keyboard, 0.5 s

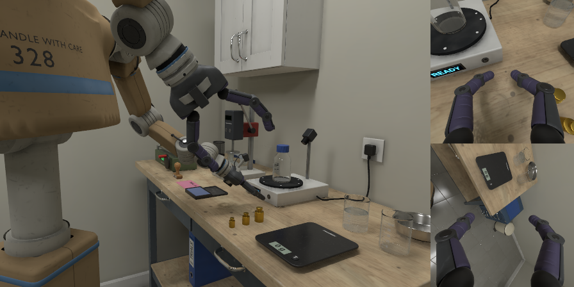R 42 74 490, 60 74 31, 79 -61 -6, 99, tips 0 -58 146, 0 57 147. L 156 326 982, 78 61 15, 19 0 -98, 29, tips 0 23 146, 0 -22 147. Camera 380, 0 15 99, 100 -1 0

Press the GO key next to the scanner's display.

L> d14 f12 w8
